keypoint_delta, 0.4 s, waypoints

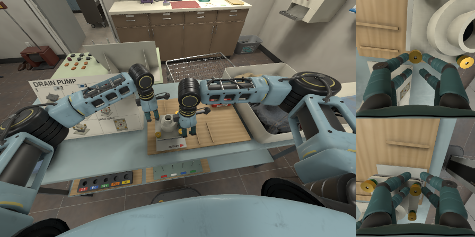R 33 464 267, 0 100 0, 26 0 -97, 16, tips 19 -16 131, 19 16 131, -19 20 132, -19 -20 132. L -122 465 344, 1 100 0, 26 0 -97, 23, tips 18 19 131, 19 -20 132, -19 -15 131, -19 16 131. Base. Head -9 54. Camera 583, 0 82 58, 100 0 0

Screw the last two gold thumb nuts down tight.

R498500489518501481484501514t500507496i500489495m500484493r500516493 L501501513479499514521500482t500490496i500518493m500513494r500487494 B500500500
